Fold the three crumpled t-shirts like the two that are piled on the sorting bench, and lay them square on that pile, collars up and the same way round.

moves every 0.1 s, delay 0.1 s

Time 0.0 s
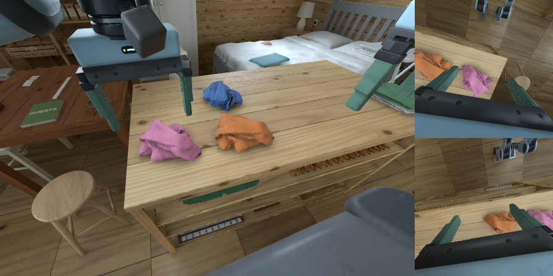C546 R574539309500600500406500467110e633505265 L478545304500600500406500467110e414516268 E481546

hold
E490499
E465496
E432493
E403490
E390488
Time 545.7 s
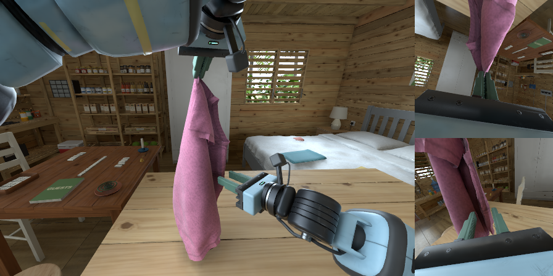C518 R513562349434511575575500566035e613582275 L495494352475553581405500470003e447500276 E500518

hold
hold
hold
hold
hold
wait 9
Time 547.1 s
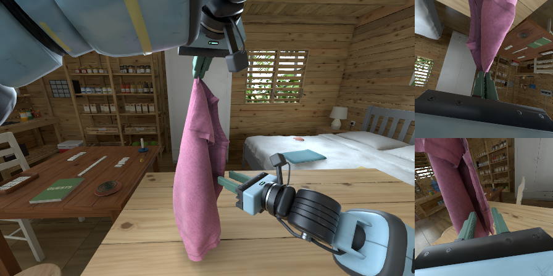C518 R513562349434511575575500566035e613582275 L495494352475553581405500470003e447500276 E500518

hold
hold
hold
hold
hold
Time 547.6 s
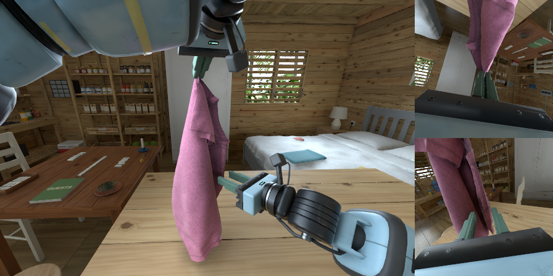C518 R513562349434511575575500566035e613582275 L495494352475553581405500470003e447500276 E500518

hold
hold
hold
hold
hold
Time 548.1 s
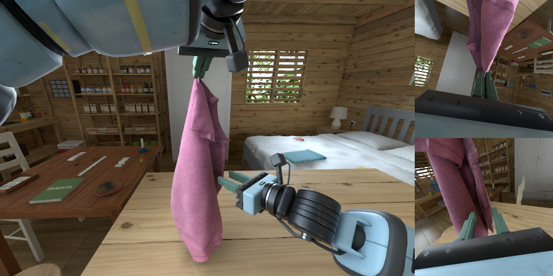C518 R513562349434511575575500566035e613582275 L495494352475553581405500470003e447500276 E500518

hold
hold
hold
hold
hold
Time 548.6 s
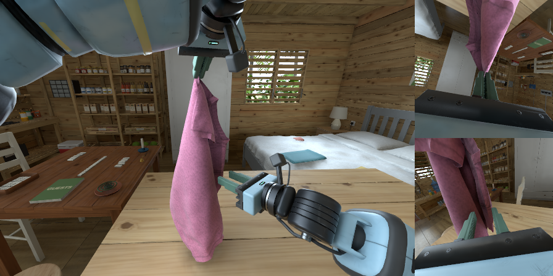C518 R513562349435511575575500566035e613582275 L495494352475553581405500470003e447500276 E500518

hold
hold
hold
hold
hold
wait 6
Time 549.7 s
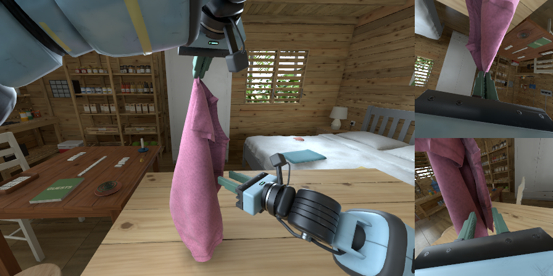C518 R513562349434511575575500566035e613582275 L495494352475553581405500470003e447500276 E500518

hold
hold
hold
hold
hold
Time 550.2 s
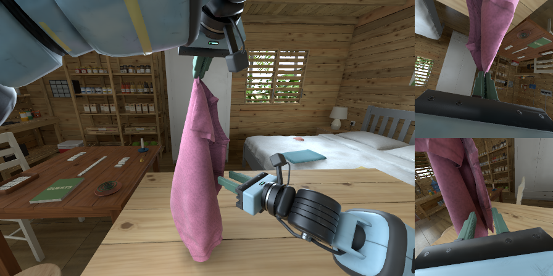C518 R513562349434511575575500566035e613582275 L495494352475553581405500470003e447500276 E500518

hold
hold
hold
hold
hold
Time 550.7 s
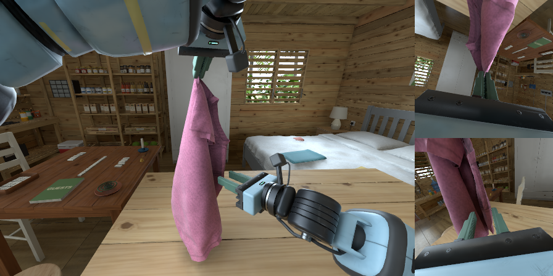C518 R513562349434511575575500566035e613582275 L495494352475553581405500470003e447500276 E500518

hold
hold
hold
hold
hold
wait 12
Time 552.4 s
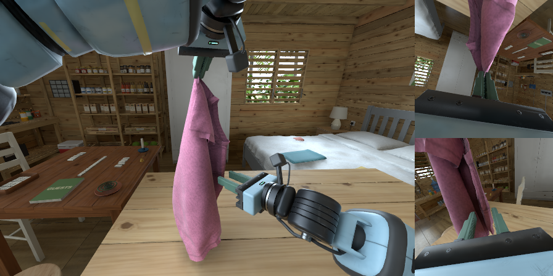C518 R513562349434511575575500566035e613582275 L495494352475553581405500470003e447500276 E500518

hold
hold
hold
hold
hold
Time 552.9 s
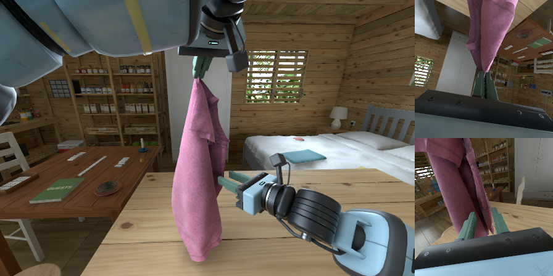C518 R513562349434511575575500566035e613582275 L495494352475553581405500470003e447500276 E500518

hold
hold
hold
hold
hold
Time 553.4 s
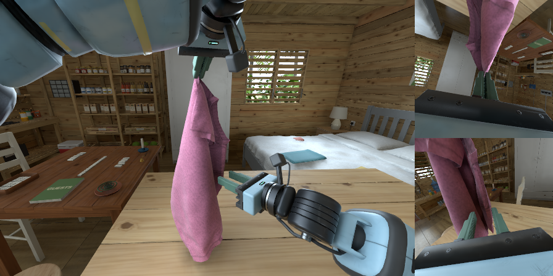C518 R513562349434511575575500566035e613582275 L495494352475553581405500470003e447500276 E500518

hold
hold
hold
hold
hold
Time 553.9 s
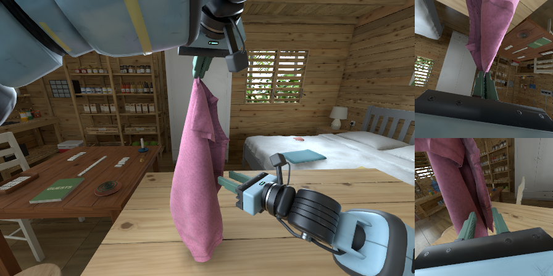C518 R513562349434511575575500566035e613582275 L495494352475553581405500470003e447500276 E500518

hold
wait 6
R500500502500500500505
R500500505500500500507
R499500507
R498500508
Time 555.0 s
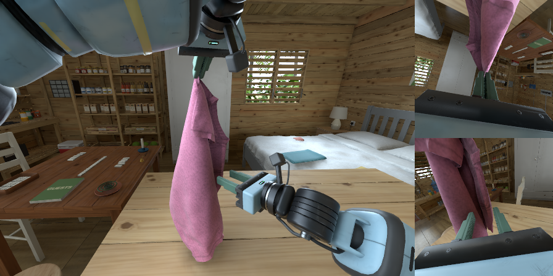C518 R513562351435511575575500566042e613582276 L495494352475553581405500470003e447500276 E500518

R498501509
R497502509
R494502508
R493502507
R493502506
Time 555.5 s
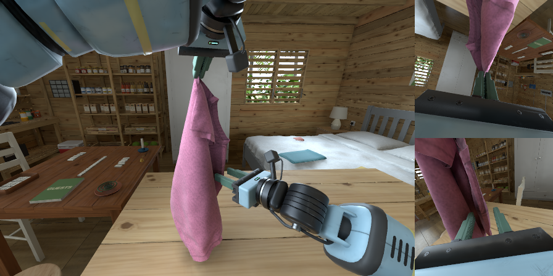C518 R510563355434511575575500566042e609582279 L495494352475553581405500470003e447500276 E500518

R493502506e494498505
R494502505
R496501504
R497501501
R499500500
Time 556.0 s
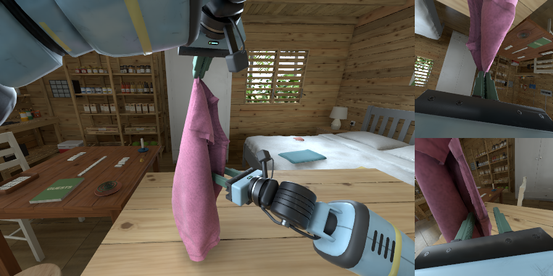C518 R507564358434511575575500566042e607582280 L495494352475553581405500470003e447500276 E500518

hold
hold
hold
hold
hold
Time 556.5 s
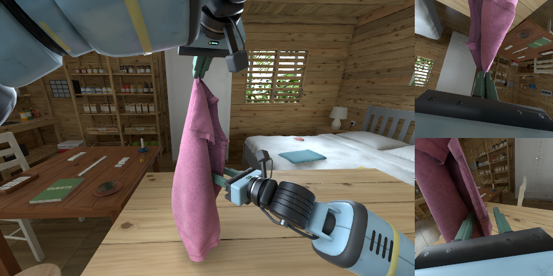C518 R507564358434511575575500566042e607582280 L495494352475553581405500470003e447500276 E500518

hold
R500500500500500500491
hold
R499500500500500500491
R499500499
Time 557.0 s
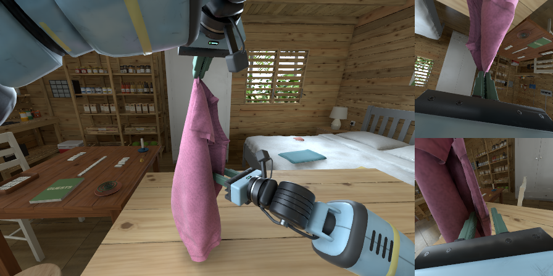C518 R507564358434511575575500566025e607582280 L495494352475553581405500470003e447500276 E500518

hold
R500499499
hold
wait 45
R500500500500500500490
hold
